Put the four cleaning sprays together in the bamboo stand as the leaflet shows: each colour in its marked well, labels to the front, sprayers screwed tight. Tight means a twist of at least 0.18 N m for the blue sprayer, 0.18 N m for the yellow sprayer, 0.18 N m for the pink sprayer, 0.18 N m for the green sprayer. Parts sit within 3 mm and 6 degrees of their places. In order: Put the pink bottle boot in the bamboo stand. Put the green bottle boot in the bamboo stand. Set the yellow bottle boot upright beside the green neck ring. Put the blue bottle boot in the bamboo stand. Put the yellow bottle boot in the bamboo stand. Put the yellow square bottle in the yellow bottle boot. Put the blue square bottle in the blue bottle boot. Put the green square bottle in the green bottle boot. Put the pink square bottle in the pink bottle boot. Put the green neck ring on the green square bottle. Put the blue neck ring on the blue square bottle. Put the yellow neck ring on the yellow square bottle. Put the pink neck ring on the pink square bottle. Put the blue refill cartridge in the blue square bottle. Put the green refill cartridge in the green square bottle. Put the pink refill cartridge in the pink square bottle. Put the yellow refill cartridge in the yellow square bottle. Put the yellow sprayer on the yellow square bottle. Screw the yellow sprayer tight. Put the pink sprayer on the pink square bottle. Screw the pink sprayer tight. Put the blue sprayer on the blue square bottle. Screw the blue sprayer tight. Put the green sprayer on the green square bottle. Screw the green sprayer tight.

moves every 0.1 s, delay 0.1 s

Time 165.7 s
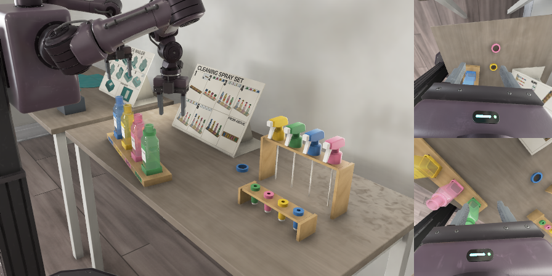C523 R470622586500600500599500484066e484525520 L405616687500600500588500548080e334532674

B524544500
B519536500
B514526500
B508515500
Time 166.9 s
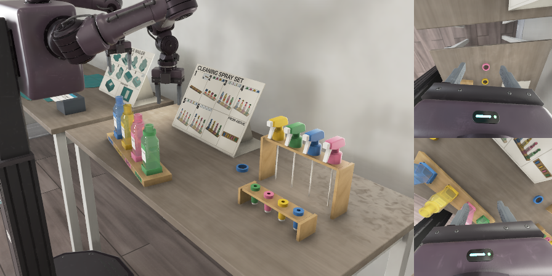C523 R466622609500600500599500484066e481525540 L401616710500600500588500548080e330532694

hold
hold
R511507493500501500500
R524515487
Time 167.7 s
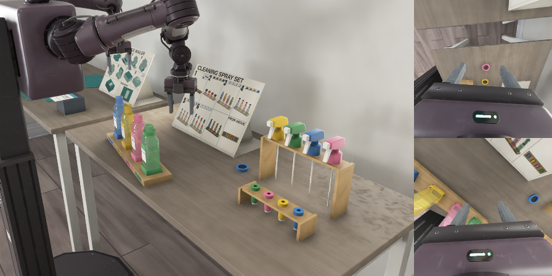C523 R482632600500600500598500481066e483532531 L401616710500600500588500548080e330532694

R541525477500503500500e504520488
R541524477500502499500e504525489
R540524477500502499500e503523491
R540525477500503499500
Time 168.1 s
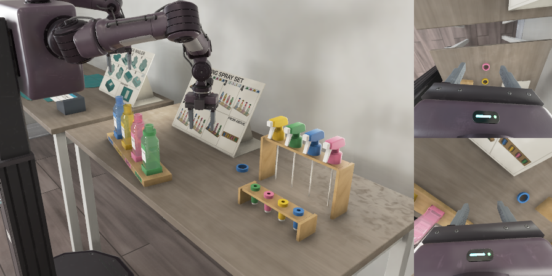C523 R501643590500600500597500477066e485541525 L401616709500600500588500548080e330532694

R540524478e502518500
R540524478500502500500e503520502
R540525478500503500500
R539525478500503499500
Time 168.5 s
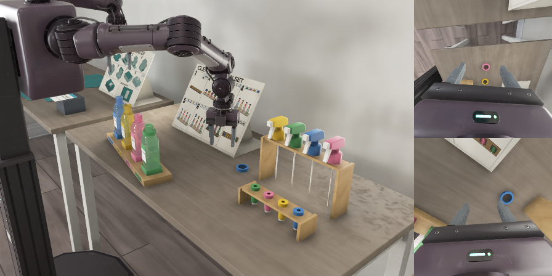C523 R520655580499600500596501473066e485549525 L401616709500600500588500548080e330531694

R531521482e501519511
R522515487501501499500e502518509
R512510493
R504506497
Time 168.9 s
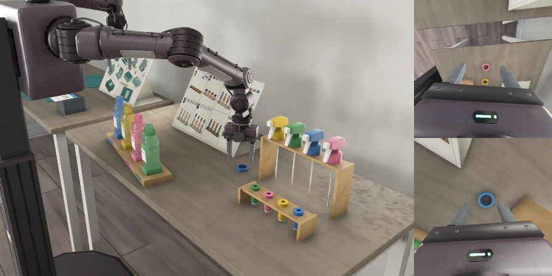C523 R532663573500600500596501471066e486555528 L401616709500600500588500548080e330532694

hold
hold
R499499500
hold
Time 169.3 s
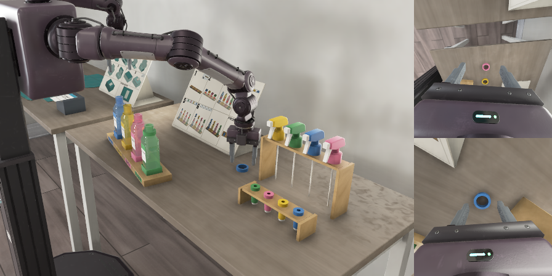C523 R533665573500600501596500471066e486556528 L401616709500600500588500548080e330532694

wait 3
R498499500
hold
hold
R499499500
hold
hold
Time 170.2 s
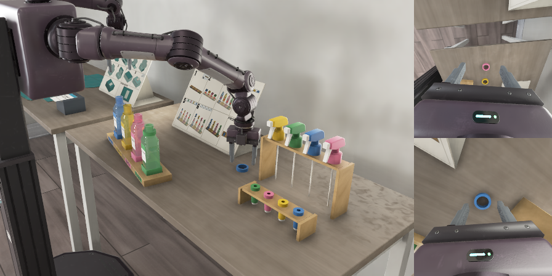C523 R533665573500600501596500471066e486556529 L401616709500600500588500548080e330532694

R498505500499500500500
R498511501
R499512501
R499510500
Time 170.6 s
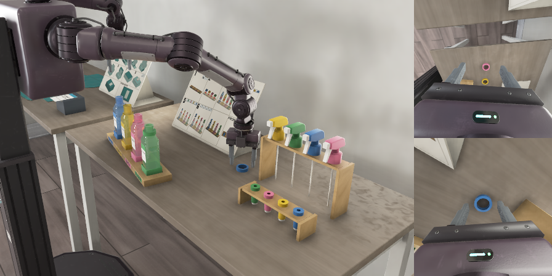C523 R533669574500600500596500471066e486559531 L401616709500600500588500548080e330532694

R499507499
R499504499
hold
hold
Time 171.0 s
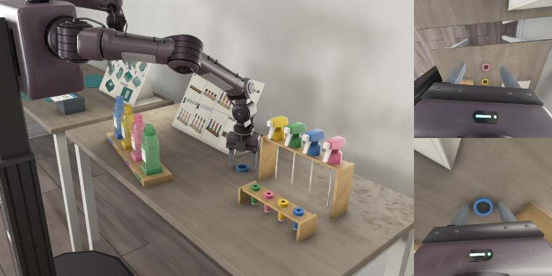C523 R533671574500600500596500471066e485560532 L401616709500600500588500548080e330532694

hold
R499499499500500500471
hold
hold
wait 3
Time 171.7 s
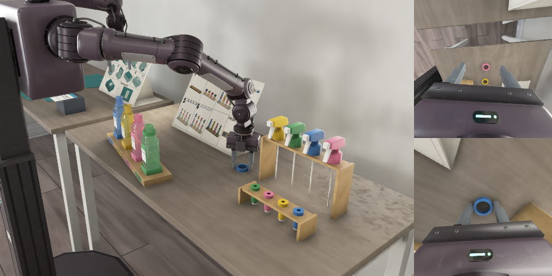C523 R533671574500600500596500471043e485560532 L401616709500600500588500548080e330532694

hold
hold
R499491500
R498478500500500500490
R491471503
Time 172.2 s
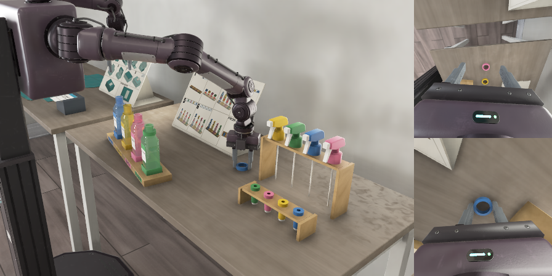C523 R533669574500600500596500471042e485559532 L401616709500600500588500548080e330532694

R478471510
R466475517
R460478520
R457480522
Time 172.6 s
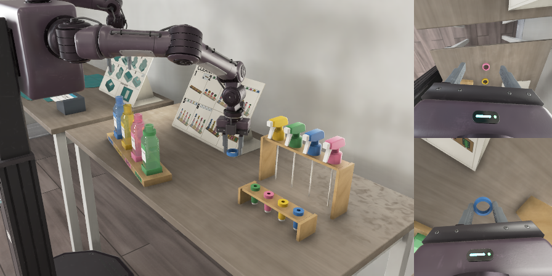C523 R520656581500600500596499471042e485551524 L401616709500600500588500548080e330532694

R457481522
R457481522
R457481522
R457481522e501492514
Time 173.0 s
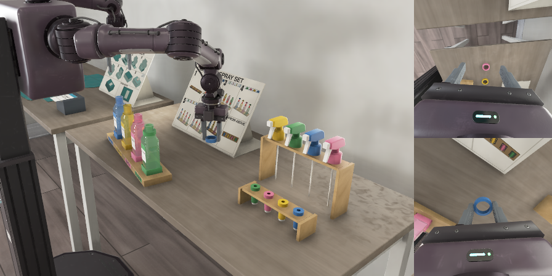C523 R501647591500600500596499471042e485549525 L401616709500600500588500548080e330532694

R457481522e501491517
R457481521e501492519
R457481522e500484524
R458481522e499482527
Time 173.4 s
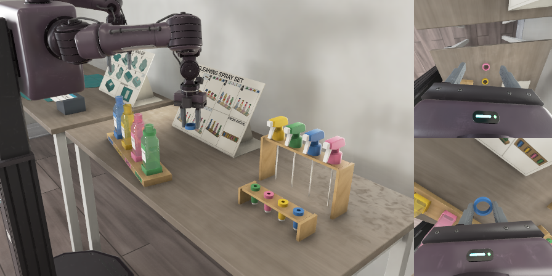C523 R481639601500600500596500471042e485543532 L401616709500600500588500548080e330532694

R458481521e497481528
R457481521e495481530
R457481521e492478533
R458480522e490480534
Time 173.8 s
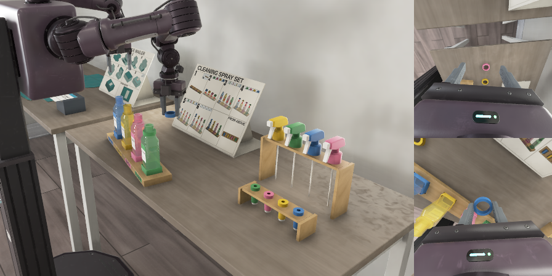C523 R465632610500600500596500471042e484537542 L401616710500600500588500548080e330532694

R458481521e490487532
R458482521e486485533
R458481521e482481534
R457484521e482487534
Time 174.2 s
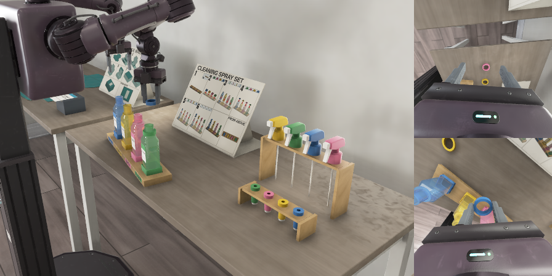C523 R444622621500600499596499471042e476526560 L401616710500600500588500548080e330532694

R456489522e481495536
R456494523e479499537
R455498523e477502537
R460502520e478505533
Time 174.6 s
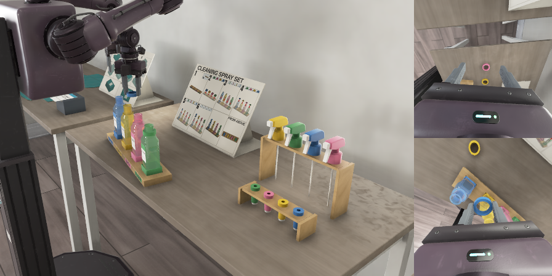C523 R426619630500600499596500471042e469524573 L401616710500600500588500548080e330532694

R469505515501501500500e481506526
R479505509
R488502504
R495500501
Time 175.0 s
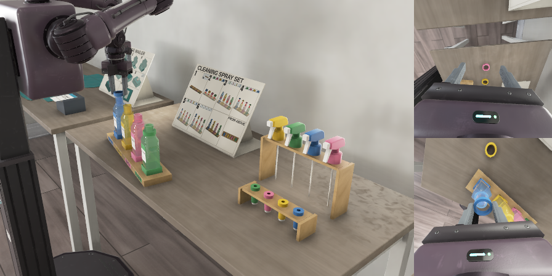C523 R413621637500600500595500470042e460527585 L401616710500600500588500548080e330532694

hold
hold
hold
hold
hold
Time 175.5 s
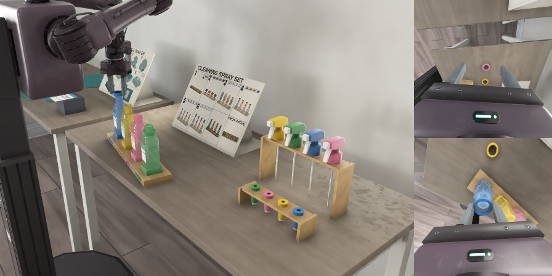C523 R413621637500600500595500470042e460527585 L401616710500600500588500548080e330532694

R501500498
R501500497
hold
hold
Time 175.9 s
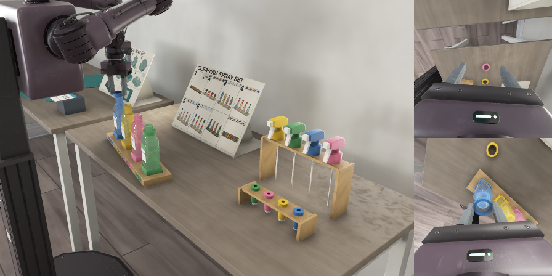C523 R413622637500600500595500470042e460527585 L401616710500600500588500548080e330532694

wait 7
R500501500
R500502500
R500502499
R500502499
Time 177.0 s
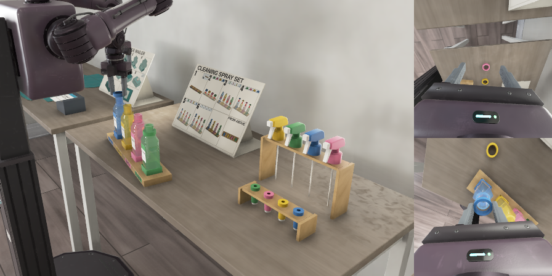C523 R414622637500600500595500470042e460527586 L401616710500600500588500548080e330532694

R500504499
R500505498
R500504498
R500502498
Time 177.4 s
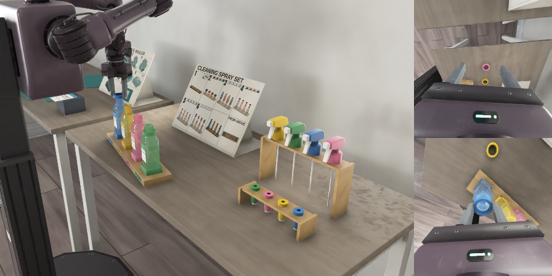C523 R414624637500600500595500470042e460528586 L401616710500600500588500548080e330532694

hold
hold
R499509499
R500517499
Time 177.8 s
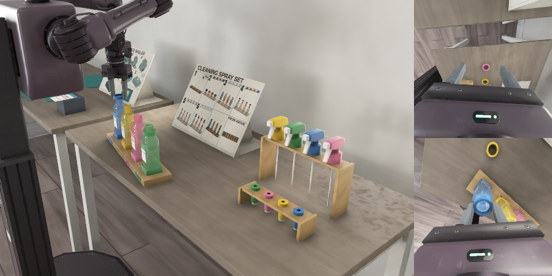C523 R414625637500600500595500470042e460529587 L401616710500600500588500548080e330532694

R500514499
R500507499
R500502498
hold
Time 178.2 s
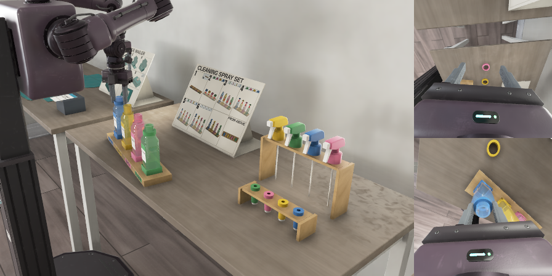C523 R414631638500600500595500470042e460532588 L401616710500600500588500548080e330532694

hold
hold
R500500499500500500516 L500499499500500500486
hold
hold
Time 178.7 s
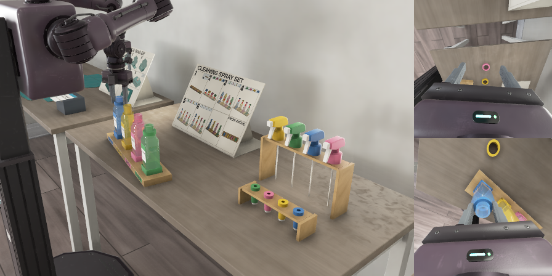C523 R414631637500600500595500470042e460532588 L401616710500600500588500548080e330532694

R499499498
hold
L499499498
R500492499
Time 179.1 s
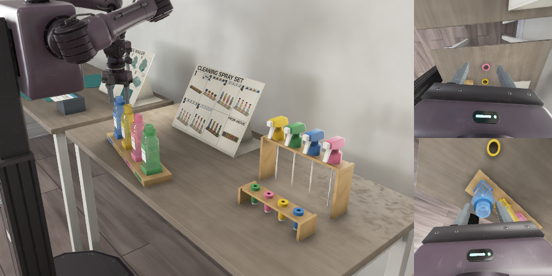C523 R414631637500600500595500470058e460532588 L401616710500600500588500548066e330532694

R500478499
R504468495
R512466490e505473481
R522473483e509471473
